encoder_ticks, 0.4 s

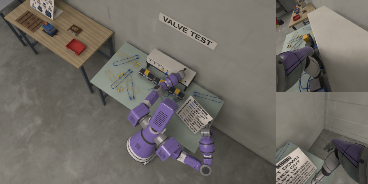R joints 92 72 -43 128 -102 108 -55, 417 -279 384, 27 46 -84, 39 -85 -34, 71, tips 16 -12 123, 15 105 124, 6 44 75, -10 40 66. L joints 92 18 -47 32 28 -99 118, 650 317 186, 23 -20 -95, 33 -90 27, 0, tips 15 -37 123, 16 -59 125, 6 -45 62, -10 -43 55. Torso joints 495. Base. Camera -373 -218 2198, 28 30 -91, 77 -64 2
3090,2866,1557,3507,888,3278,1421,71,16,-12,123,15,105,124,6,44,75,-10,40,66,3095,2249,1508,2412,2364,927,3385,0,15,-37,123,16,-59,125,6,-45,62,-10,-43,55,495,0,0,2048

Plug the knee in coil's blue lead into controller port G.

3091,2862,1554,3502,885,3279,1420,71,16,-12,123,15,106,124,6,44,74,-10,41,66,3172,2163,1499,2174,2351,1033,3338,0,21,-62,112,21,-32,112,6,-45,63,-10,-42,56,495,0,0,2048
